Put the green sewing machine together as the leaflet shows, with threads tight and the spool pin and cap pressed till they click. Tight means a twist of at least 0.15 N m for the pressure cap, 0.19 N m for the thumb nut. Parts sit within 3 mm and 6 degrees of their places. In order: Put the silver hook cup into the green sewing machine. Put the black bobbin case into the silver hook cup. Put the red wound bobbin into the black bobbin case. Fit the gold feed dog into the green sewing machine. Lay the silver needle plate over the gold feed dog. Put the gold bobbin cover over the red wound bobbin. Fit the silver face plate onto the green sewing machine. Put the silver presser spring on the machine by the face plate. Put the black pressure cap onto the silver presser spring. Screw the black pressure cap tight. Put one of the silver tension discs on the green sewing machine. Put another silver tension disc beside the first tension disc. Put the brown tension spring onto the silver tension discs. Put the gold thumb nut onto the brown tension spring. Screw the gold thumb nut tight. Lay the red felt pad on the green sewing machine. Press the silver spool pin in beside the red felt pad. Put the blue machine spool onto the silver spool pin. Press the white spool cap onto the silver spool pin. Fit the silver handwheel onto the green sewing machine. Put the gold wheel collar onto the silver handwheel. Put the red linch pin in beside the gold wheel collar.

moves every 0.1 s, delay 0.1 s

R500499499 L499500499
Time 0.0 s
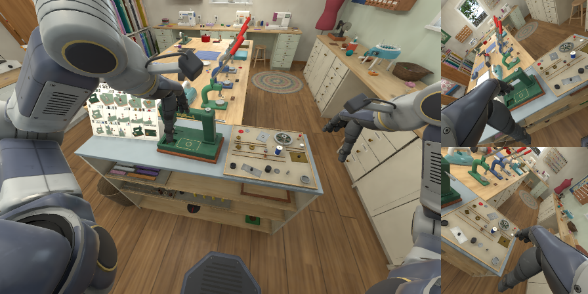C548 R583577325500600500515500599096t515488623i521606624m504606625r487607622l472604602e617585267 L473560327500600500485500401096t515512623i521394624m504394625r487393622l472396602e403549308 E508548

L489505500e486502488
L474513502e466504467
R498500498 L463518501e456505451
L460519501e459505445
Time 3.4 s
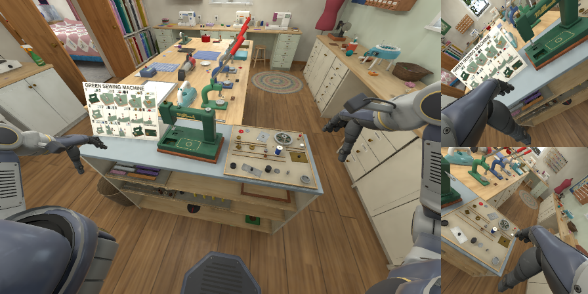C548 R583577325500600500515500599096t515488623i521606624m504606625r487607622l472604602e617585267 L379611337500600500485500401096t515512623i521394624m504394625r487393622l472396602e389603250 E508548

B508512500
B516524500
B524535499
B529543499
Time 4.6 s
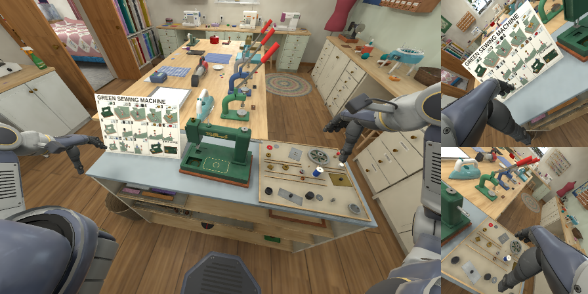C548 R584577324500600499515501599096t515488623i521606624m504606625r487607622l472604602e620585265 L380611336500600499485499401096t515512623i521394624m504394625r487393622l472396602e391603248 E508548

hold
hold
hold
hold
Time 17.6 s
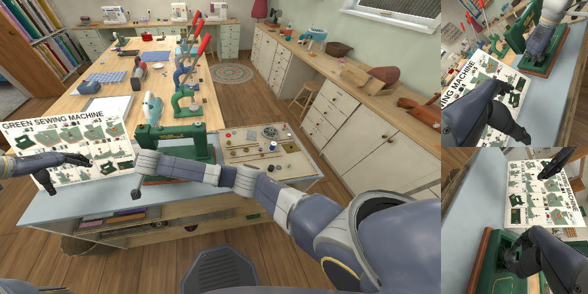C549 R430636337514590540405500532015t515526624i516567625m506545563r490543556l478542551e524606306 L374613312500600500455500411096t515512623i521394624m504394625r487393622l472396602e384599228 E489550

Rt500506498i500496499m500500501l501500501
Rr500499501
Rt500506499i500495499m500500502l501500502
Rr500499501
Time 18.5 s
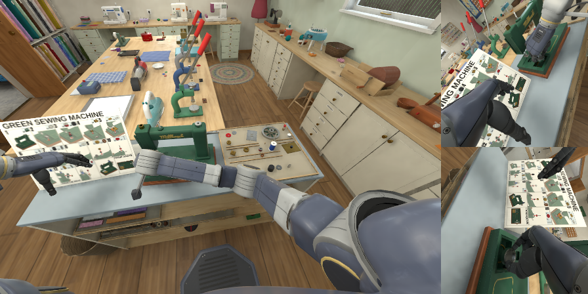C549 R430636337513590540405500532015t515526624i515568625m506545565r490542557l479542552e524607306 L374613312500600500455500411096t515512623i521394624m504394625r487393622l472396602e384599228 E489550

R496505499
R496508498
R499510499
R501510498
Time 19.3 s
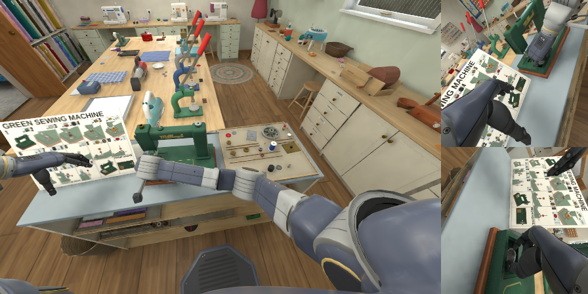C549 R428642337513590540405500532015t515527624i515568625m506545565r490542557l479542552e523608304 L374613312500600500455500411096t515512623i521394624m504394625r487393622l472396602e384599228 E489550

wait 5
R501499500
R501498501
R501499500
hold
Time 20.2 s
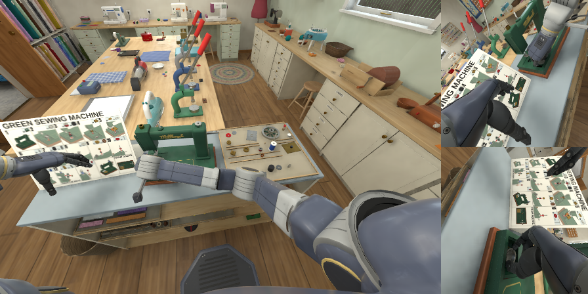C549 R428642337514591540405500532015t515526624i515568625m506545565r490542557l479542552e523608304 L374613312500600500455500411096t515512623i521394624m504394625r487393622l472396602e384599228 E489550

R501500499
hold
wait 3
Rt500503499i500497499
Rt501500500i500499500
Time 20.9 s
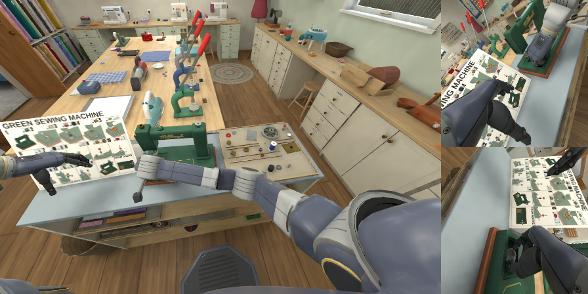C549 R428642337513590540405500532015t515526624i515568625m506545565r490542557l479542552e523608304 L374613312500600500455500411096t515512623i521394624m504394625r487393622l472396602e384599228 E489550

Rt500498500i500502500
Rt500497500i500503500
R501499499t499496500m500500502r500499502l500499501
Ri500502500m500499505r500498503l500500503
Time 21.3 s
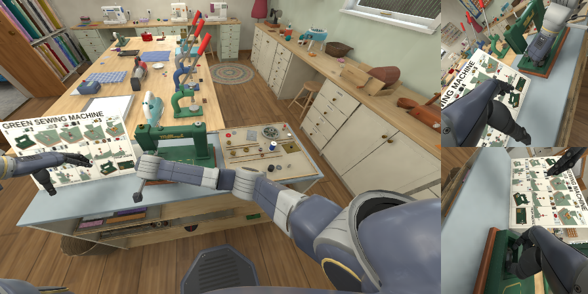C549 R428642337513590540405500532019t515523624i515571625m506545565r490542558l479541553e523608304 L374613312500600500455500411096t515512623i521394624m504394625r487393622l472396602e384599228 E489550

Rm500500506r500497504l500498505
Rm500500502r500498504
Rm500500502r500500502l500500502
Rm500500502r500500502l500500502
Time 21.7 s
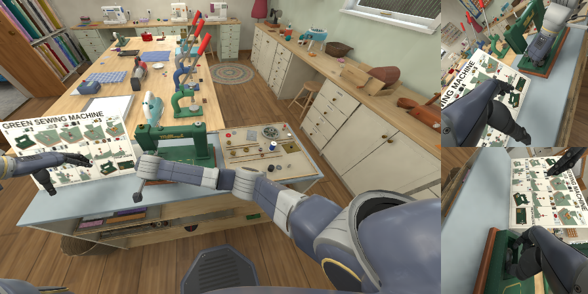C549 R428642337513590540405500532021t515522624i515572625m506544571r490540563l478540558e523608304 L374613312500600500455500411096t515512623i521394624m504394625r487393622l472396602e384599228 E489550

Rr500500502
Rm500500502r500500502l501499502
Rm500500502
R501498499r500501501
R502495499m500500502r500501501
R502490498
R503486498r500500501e499493506
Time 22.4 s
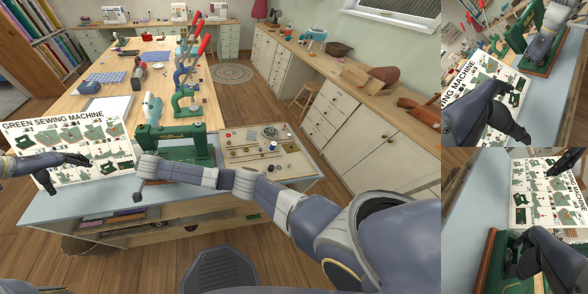C549 R428641337513590540405500532021t515522624i515572625m506544574r490540565l479539559e523607305 L374613312500600500455500411096t515512623i521394624m504394625r487393622l472396602e384599228 E489550

R503487498
R502493498
hold
hold
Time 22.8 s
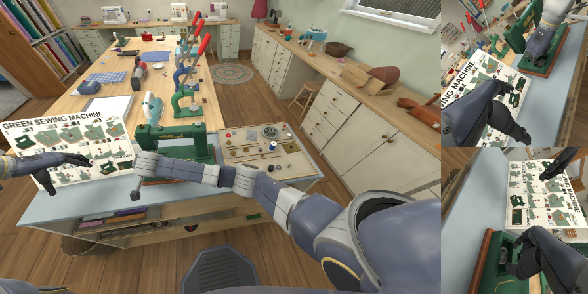C549 R429637337513590540405500532021t515522624i515572625m506544574r490540566l479539560e523606306 L374613312500600500455500411096t515512623i521394624m504394625r487393622l472396602e384599228 E489550

hold
hold
R502497496t500495500i500505500
R503494493
R507489488t500496500
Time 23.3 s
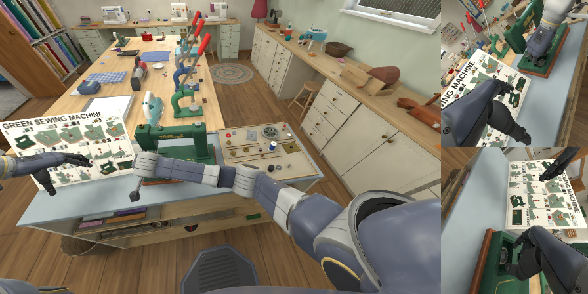C549 R429636336513590540405500532024t515520624i515574625m506544574r490540566l479539560e523606306 L374613312500600500455500411096t515512623i521394624m504394625r487393622l472396602e384599228 E489550

R513486485i500501500
R522488486
R533493490
R543497496500500499500
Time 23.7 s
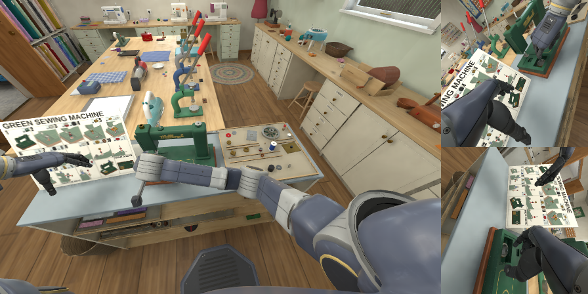C549 R438632330513590541405499532028t515517624i515576625m506544574r490540566l479539560e530610305 L374613312500600500455500411096t515512623i521394624m504394625r487393622l472396602e384599229 E489550

R549499500
R551499500501500499500e539517490
R551499499e539516487
R549498500
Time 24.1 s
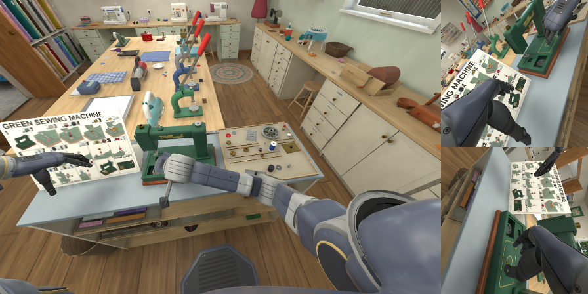C549 R459631330513590542405499532028t515517624i515576625m506544574r490540566l479539560e547618300 L374613312500600500455500411096t515512623i521394624m504394625r487393622l472396602e383599228 E489550

R548497501501500499500
R550497501
R552498500
R553500501e528514463
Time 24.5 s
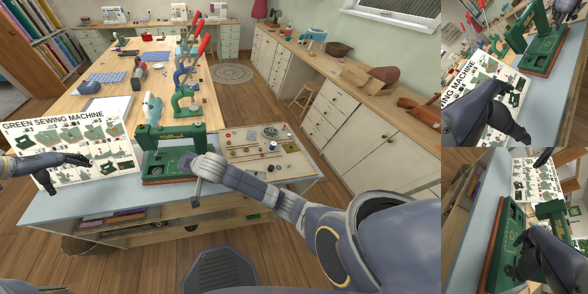C549 R480630330513589543405499532028t515517624i515576625m506544574r490540566l479539560e561626287 L374613312500600500455500411096t515512623i521394624m504394625r487393622l472396602e383599228 E489550

R553501502501500499500e523513458
R551505504e514513451
R548511506e499513445
R547513507e473513438
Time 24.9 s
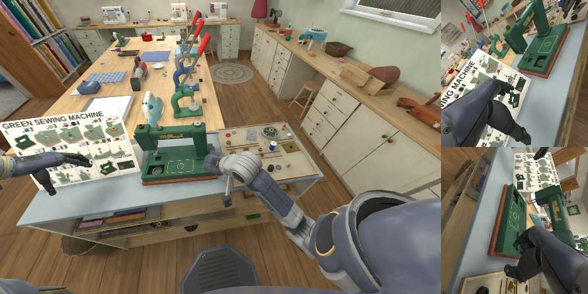C549 R502632332514589544405499531028t515517624i515576625m506544574r490540566l479539560e566632265 L374612312500600500455500411096t515512623i521394624m504394625r487393622l472396602e383599229 E489550

R546514507e449509442
R538514505e441502457
R529515503e451497474
R517519500e463495481
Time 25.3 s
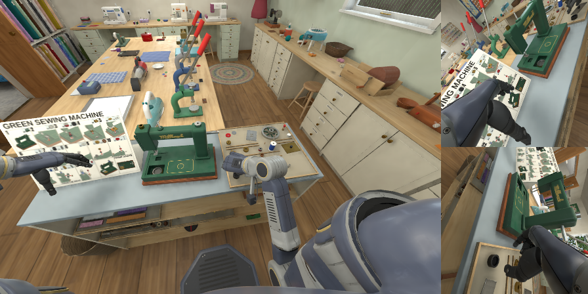C549 R518638335513589544405499531028t515517624i515576625m506544574r490540566l479539560e544634245 L374613313500600500455500411096t515512623i521394624m504394625r487393622l472396602e383599229 E489550

R509519499e471494485
R504514499e482495490
R502509499e492498495
R501505500e498500499
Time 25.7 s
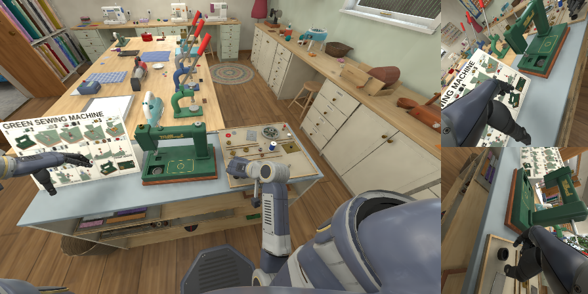C549 R520644335514589543405500531028t515517624i515576625m506544574r490540566l479539560e535632241 L374613313500600500455500411096t515512623i521394624m504394625r487393622l472396602e383599229 E489550

hold
hold
hold
hold
R500504499
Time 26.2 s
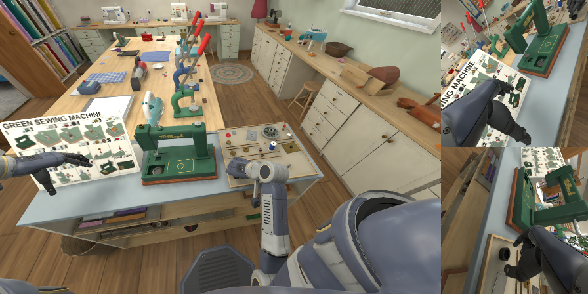C549 R520645335514589543405500532028t515517624i515576625m506544574r490540566l479539560e534632240 L374613313500600500455500411096t515512623i521394624m504394625r487393622l472396602e383599229 E489550

R500508499
R500510500
R501509500
R501506499
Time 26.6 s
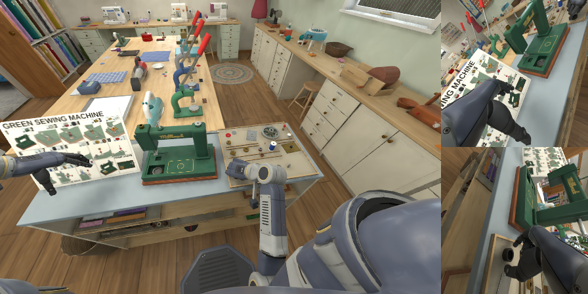C549 R520648336514589543405500532028t515517624i515576625m506544574r490540566l479539560e533631239 L374613313500600500455500411096t515512623i521394624m504394625r487393622l472396602e383599229 E489550

R501504499
R501502499
R501501499
hold
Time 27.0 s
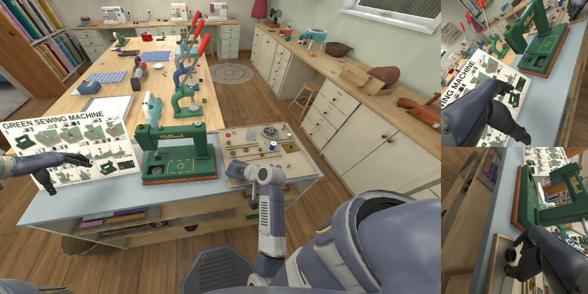C549 R520650336514589543405500532028t515517624i515576625m506544574r490540566l479539560e531630238 L374613313500600500455500411096t515512623i521394624m504394625r487393622l472396602e383599229 E489550

hold
hold
Rt500506500i500495500
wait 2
Rt500504500i500495500
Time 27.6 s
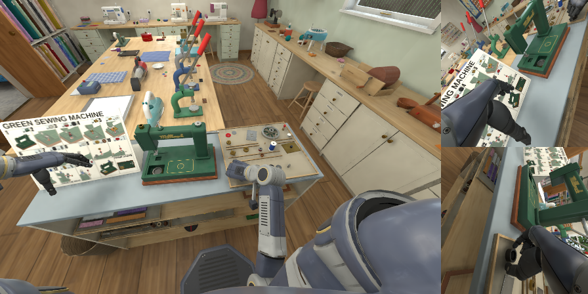C549 R520650336514589543405500532021t515522624i515572625m506544574r490540566l479539560e531630238 L374613313500600500455500411096t515512623i521394624m504394625r487393622l472396602e383599229 E489550

Rt500504500
Rt500504500i500496500
Rt500504500i500495500
Rt500501500i500498500
Rt501505499i501494499m500500498r500500499l500500499
Rt501509498i501492498m500500497r500500497l500500497
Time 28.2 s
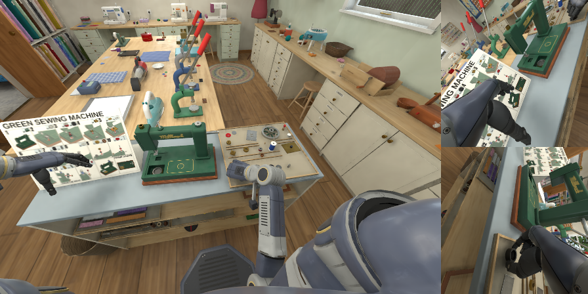C549 R520650336514589543405500532015t515526625i515568626m506544574r490540566l479539560e531630238 L374613313500600500455500411096t515512623i521394624m504394625r487393622l472396602e383599229 E489550

Rm500500497
Rt501510498i501491498m500500497r500500497
Rm500500497r500500497l501501498
Rm500500497l501501498
Rm500500497r500500497l501501498
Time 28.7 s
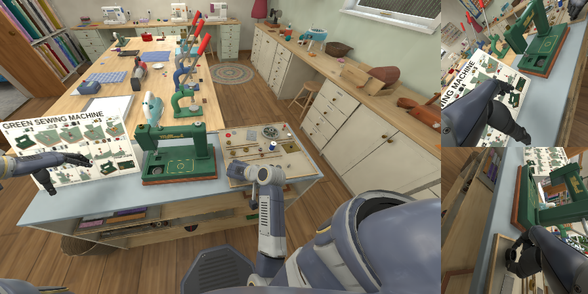C549 R520650336514589543405500532014t515527625i515567625m507544569r490540561l479540555e531630238 L374613313500600500455500411096t515512623i521394624m504394625r487393622l472396602e383599229 E489550

R501497499m500500497r500500497l500500498
R502493500
R502486500t500509498m500500497r500501497l500500498
R502479498e516505511
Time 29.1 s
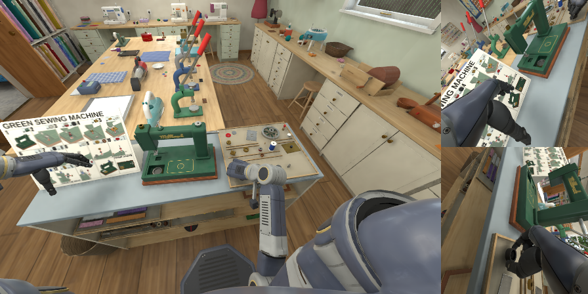C549 R520647336514589543405500531014t515527625i515567625m507544566r490540558l479540553e534631240 L374613313500600500455500411096t515512623i521394624m504394625r487393622l472396602e383599229 E489550

R500473497e525507516
R495469497t501509498m500501498r499501499l500501499e545509524
R484472495
R470479491
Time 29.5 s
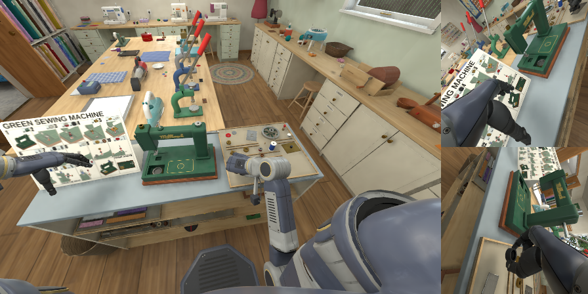C549 R516635335515589543405500532014t515527625i515567625m507545563r490541557l479541552e553634250 L374613313500600500455500411096t515512623i521394624m504394625r487393622l472396602e383599229 E489550

R460484488r500502499l500501499
R455487488
R453489491
R453492494
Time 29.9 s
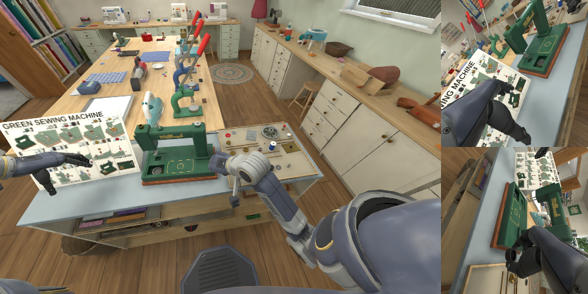C549 R500629330515589543405501532014t515527625i515567625m507545563r490543556l478542551e566632267 L374613313500600500455500411096t515512623i521394624m504394625r487393622l472396602e383599229 E489550

R454496496500499501500
R454500498500498501500
R453503500500497501500
R452504501500497501500
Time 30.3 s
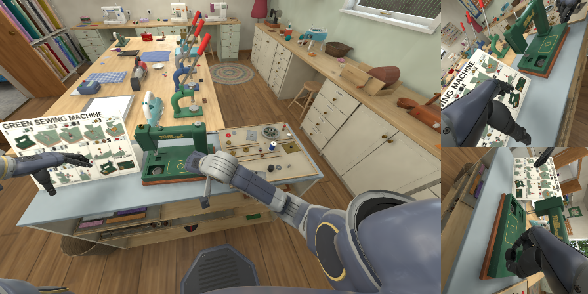C549 R476628330514589543404501530014t515527624i515567625m507545563r490543556l478542551e558624292 L374613312500600500455500411096t515512623i521394624m504394625r487393622l472396602e383599229 E489550

R452505501500497501500e471483528
R453506501500497501500
R454506500500497500500
R454505499500497501500
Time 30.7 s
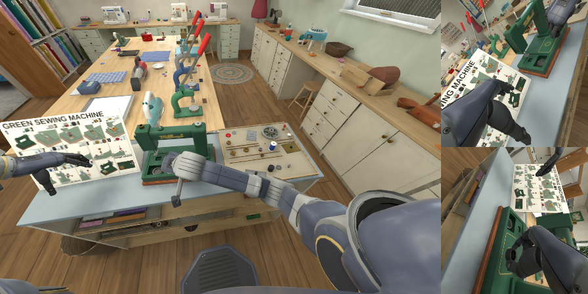C549 R457630331513589544404501526014t515527624i515567625m507545563r490543556l478542551e548618301 L374613312500600500455500411096t515512623i521394624m504394625r487393622l472396602e383599228 E489550

R453504500500497501500
R454503501
R460506505500498501500
R472511511
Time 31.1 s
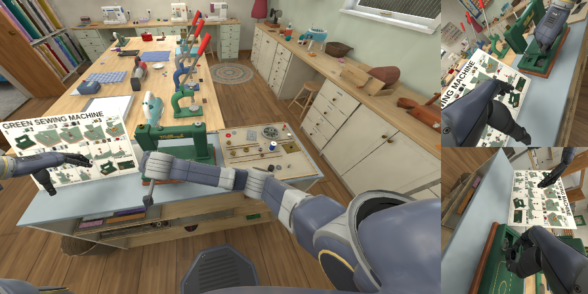C549 R434632332511589544403500523014t515527624i515567625m507545563r490543556l478542551e529609306 L374613312500600500455500411096t515512623i521394624m504394625r487393622l472396602e384599228 E489550

R485515514
R494516513500499500500
R499514508
R502510503
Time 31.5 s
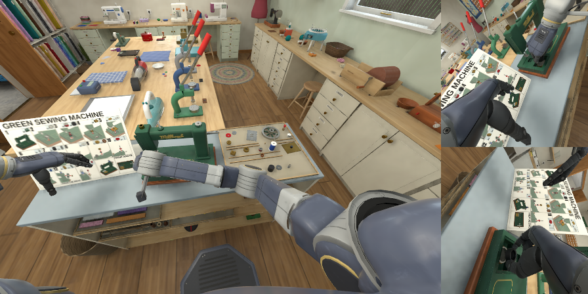C549 R429638337511589544402501522014t515527624i515567625m507545563r490543556l478542551e525607306 L374613312500600500455500411096t515512623i521394624m504394625r487393622l472396602e384599228 E489550

R503507500
hold
hold
hold
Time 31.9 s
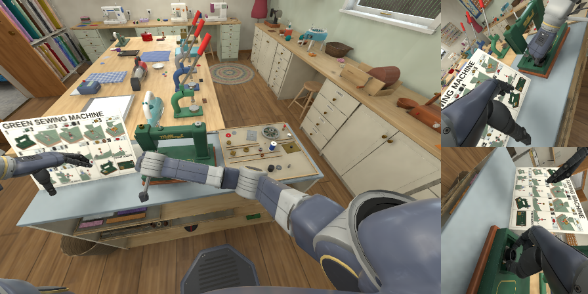C549 R429640337510589544402501522014t515527624i515567625m507545563r490543556l478542551e526608305 L374613312500600500455500411096t515512623i521394624m504394625r487393622l472396602e384599228 E489550

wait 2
R500501501
R500504503
R500505502
R501504500
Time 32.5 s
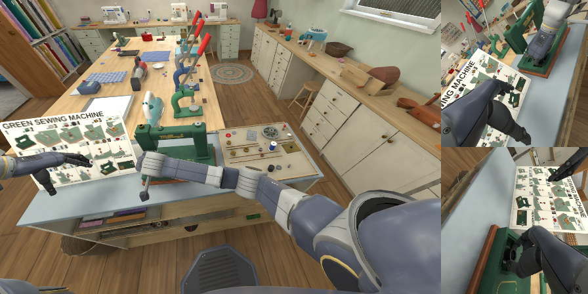C549 R429642338511589544402501522014t515527624i515567625m507545563r490543556l478542551e526608305 L374613312500600500455500411096t515512623i521394624m504394625r487393622l472396602e384599228 E489550

R501502499
hold
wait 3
R501500498
R501501497
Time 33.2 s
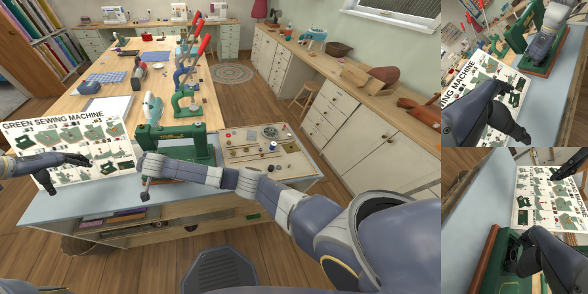C549 R429642338510589544402501522014t515527624i515567625m507545563r490543556l478542551e526609305 L374613312500600500455500411096t515512623i521394624m504394625r487393622l472396602e384599228 E489550

R501500497
hold
hold
hold
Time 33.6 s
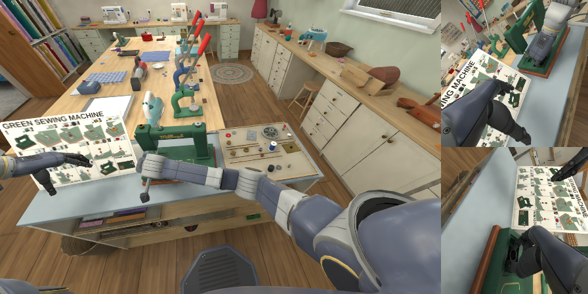C549 R429643338510589544402501522014t515527624i515567625m507545563r490543556l478542551e526609305 L374613312500600500455500411096t515512623i521394624m504394625r487393622l472396602e384599228 E489550

R501500499
R501501499e501498503
Re501498503
hold
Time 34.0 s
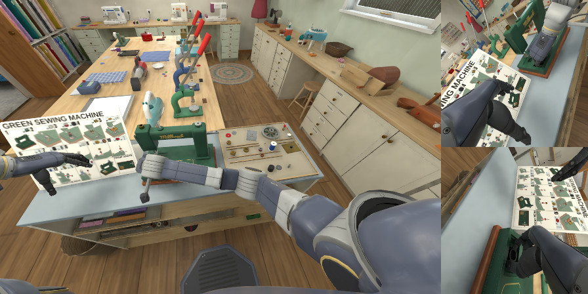C549 R429643337510589544402501522014t515527624i515567625m507545563r490543556l478542551e526608305 L374613312500600500455500411096t515512623i521394624m504394625r487393622l472396602e384599228 E489550

hold
Rt501505499i500495499
Rt500499500i500499500
Rt500498500i500502500
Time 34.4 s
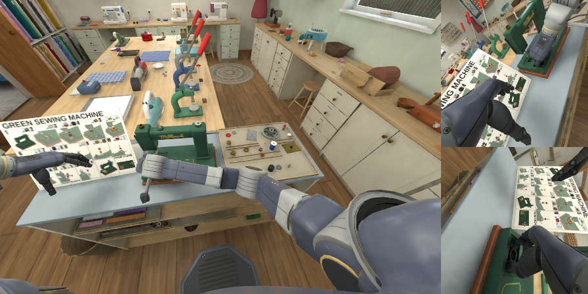C549 R429643338510589544402500522015t515526625i515568626m507545563r490543556l478542551e526608305 L374612312500600500455500411096t515512623i521394624m504394625r487393622l472396602e384599229 E489550

Rt500497500i501503500
Rt500497500i500504500
Rt500497500
Rt500497500m500499503r500499502l500499501
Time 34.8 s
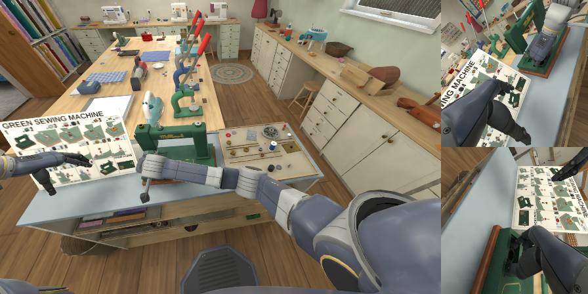C549 R429643338510589544402500522021t515522625i515572626m507545563r490543556l478542551e526608305 L374612312500600500455500411096t515512623i521394624m504394625r487393622l472396602e384599229 E489550

hold
Rt500499500i500501500
Rr500500501l500500501
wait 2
R502496499
R502492498
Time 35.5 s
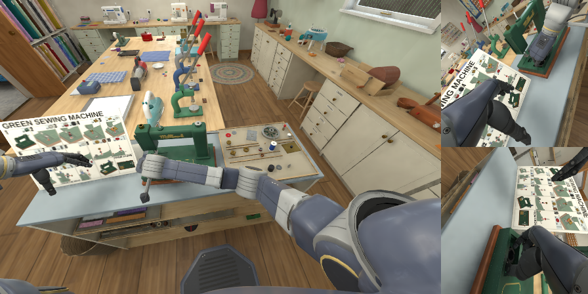C549 R429643338510589544402500522022t515521625i515572626m507544566r490542558l478541552e526608305 L374612312500600500455500411096t515512623i521394624m504394625r487393622l472396602e383599229 E489550

R502487497m500500502r500500502l501500502
R502485496m500500505r500498503l500500503
R502490497m500500506r500498504l501498505
Rm500500505r500498504l500499503
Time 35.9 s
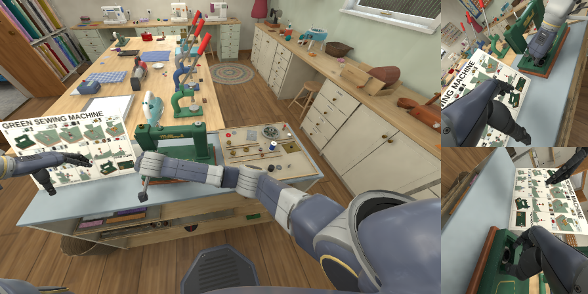C549 R429638337510589544402500522022t515521625i515573626m507544569r490541561l478541555e526607306 L374612312500600500455500411096t515512623i521394624m504394625r487393622l472396602e384599228 E489550

R501499499m500500504r500499503
Rr500500502l500500502
Rr500500502
Rr500501502l501499502
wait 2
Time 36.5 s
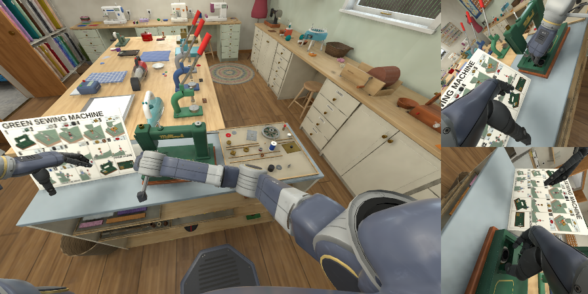C549 R429638336510589544402501522022t515521625i515573626m507544574r490540566l479539559e526607306 L374612312500600500455500411096t515512623i521394624m504394625r487393622l472396602e384599229 E489550

R503497496t500504499i500496499
R505493492t501508499i501492499m500500498r500500498l500500498
R507490487t500503500i500497500m499500500r499500500l501500500
R511488484t500505499i500495499m500500499r500500499l500500499
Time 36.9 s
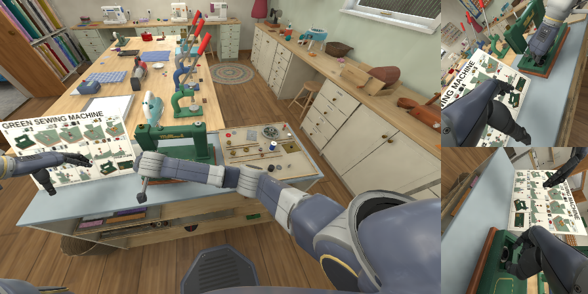C549 R431635333510589544402500522014t515526624i516567625m506544573r490540565l479539558e527608306 L374612312500600500455500411096t515512623i521394624m504394625r487393622l472396602e384599228 E489550

R520488485t500497501i499503501m500500501r500500501l500500501
R530489490m500500501
R540492496
R547494500i500501500e536514495
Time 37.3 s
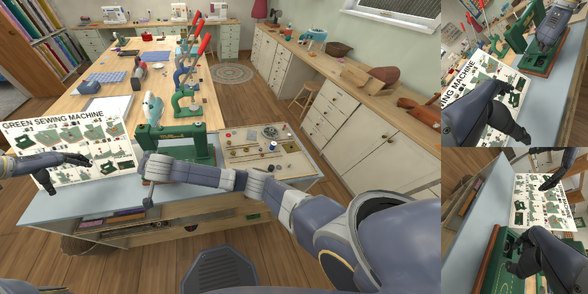C549 R443631329510589544402500522018t515524625i515570626m506544574r490540566l479539559e536613305 L374612312500600500455500411096t515512623i521394624m504394625r487393622l472396602e384599229 E489550

R549496502e538514491
R548498502e537514487
R548498504e536515483
R549498506e535514480
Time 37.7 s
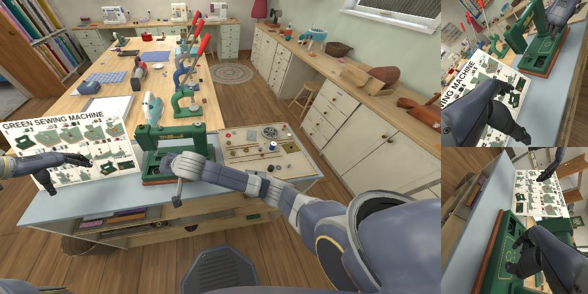C549 R461630330510589544402500522018t515523625i515570626m506544574r490540566l479539559e548618301 L374613312500600500455500411096t515512623i521394624m504394625r487393622l472396602e383599228 E489550

R549498507e533513477
R549499507e530512474
R549499506e527512471
R548499505e523511468
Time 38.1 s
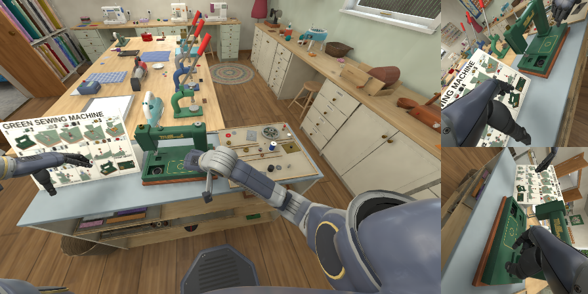C549 R484629333510589544402500522018t515523625i515570626m506544574r490540566l479539559e565625286 L374613312500600500455500411096t515512623i521394624m504394625r487393622l472396602e383599228 E489550

R547499506e519509469
R546498509500499500500e516506474
R546498515500498500500
R545499521500498499500
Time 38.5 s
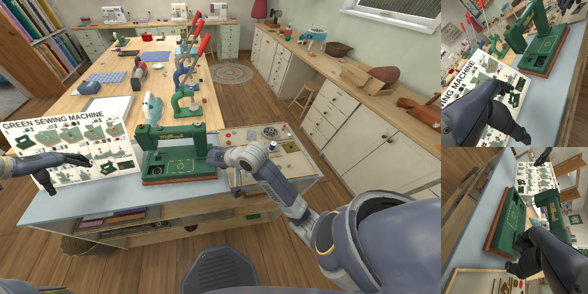C549 R502628337509589545402499521018t515523625i515570626m506544574r490540566l479539559e571628276 L374613313500600500455500411096t515512623i521394624m504394625r487393622l472396602e383599229 E489550

R543500525500498499500
R540501526499497500500
R541501525500497500500
R542501523500498500500
